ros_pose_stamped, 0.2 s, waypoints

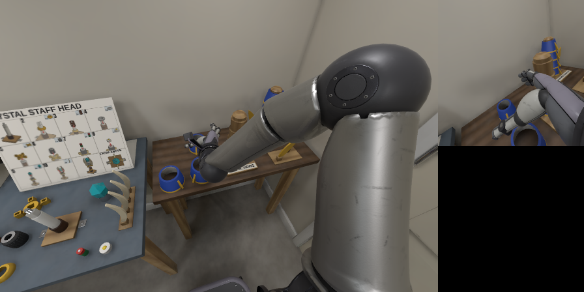R 549 -54 249, 75 53 -40, 58 -82 0, 81, tips 2 -8 102, 17 110 89, 3 111 91, -11 111 88. Base. Head -15 46. Camera 128 -22 628, 67 -18 -72, -26 -97 0
pose: {position: {x: 0.5487, y: -0.0536, z: 0.2491}, orientation: {x: -0.798, y: -0.253, z: -0.520, w: 0.168}}
gripper: {position: 0.0806}
thumb: {thumb_x: 0.0019, thumb_y: -0.0084, thumb_z: 0.1022}
index: {index_x: 0.0174, index_y: 0.1103, index_z: 0.0895}
middle: {middle_x: 0.0034, middle_y: 0.1109, middle_z: 0.0908}
ring: {ring_x: -0.0107, ring_y: 0.1111, ring_z: 0.0881}
base: {forward: 0.0000, left: 0.0000, turn_left: 0.000}
head: {pan: -0.262, tilt: 0.802}

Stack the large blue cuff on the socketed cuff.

pose: {position: {x: 0.5383, y: -0.0517, z: 0.2201}, orientation: {x: -0.819, y: -0.184, z: -0.530, w: 0.119}}
thumb: {thumb_x: 0.0014, thumb_y: -0.0092, thumb_z: 0.1022}
index: {index_x: 0.0172, index_y: 0.1100, index_z: 0.0899}
middle: {middle_x: 0.0032, middle_y: 0.1102, middle_z: 0.0908}
ring: {ring_x: -0.0106, ring_y: 0.1113, ring_z: 0.0881}
